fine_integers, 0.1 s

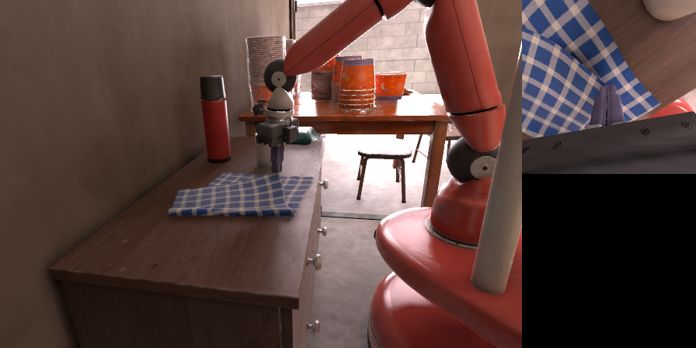R 387 304 504, 9 2 -100, 30 -95 1, 0. Camera -253 737 775, 80 -48 -35, -53 -85 -5
38743,30380,50371,-30933,-4829,-1504,0

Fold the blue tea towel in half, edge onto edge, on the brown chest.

37450,27286,50092,-31224,-2384,-1656,0
